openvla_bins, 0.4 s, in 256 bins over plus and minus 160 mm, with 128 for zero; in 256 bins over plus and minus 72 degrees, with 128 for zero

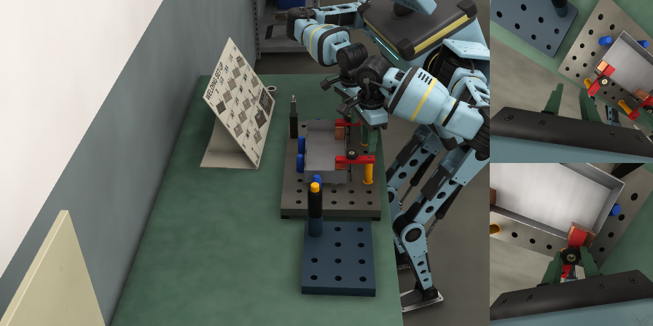R 330 -145 1904, 8 80 59, -47 -49 73, 33. L 327 -52 1611, 7 81 58, -23 -56 80, 31. Base. Camera 1165, -7 -81 -59

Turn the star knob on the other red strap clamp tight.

128 128 128 133 185 169 48 128 128 128 128 128 128 73 128 128 128
